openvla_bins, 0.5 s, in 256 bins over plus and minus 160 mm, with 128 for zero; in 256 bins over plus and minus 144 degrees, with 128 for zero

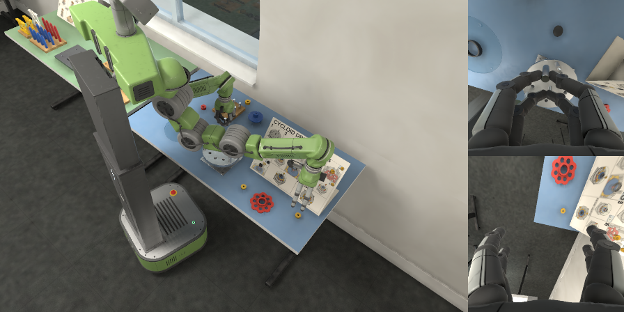R 268 133 1338, -4 63 78, 43 -69 58, 126, tips 18 -74 147, 18 74 147, -18 74 147, -18 -74 147. L -48 -173 1755, -3 62 78, 94 28 -18, 7, tips 18 10 146, 18 -13 147, -18 -4 145, -18 6 145. Base. Camera 1462, 4 -62 -78

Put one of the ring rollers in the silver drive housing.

128 128 128 128 128 128 255 128 128 128 128 128 128 128 128 128 128 128 128 124 172 140 128 128 128 0 128 128 128 128 128 128 128 128 128 128 128 128 128 128 128
